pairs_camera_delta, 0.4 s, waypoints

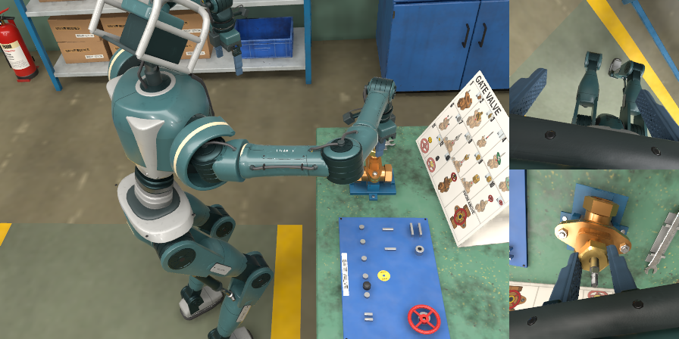R 346 -62 1470, 10 69 72, -37 -65 67, 32. L -79 -332 1582, 9 68 72, 53 58 -62, 110. Base. Camera 1196, -9 -68 -72

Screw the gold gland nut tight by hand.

R: position x=+0 y=-1 z=+1 rotation rx=+4.4 ry=+32.2 rz=+34.0 grip=-8 | L: position x=+0 y=+0 z=+0 | base forward=+0 left=+0 turn_left=+0.0
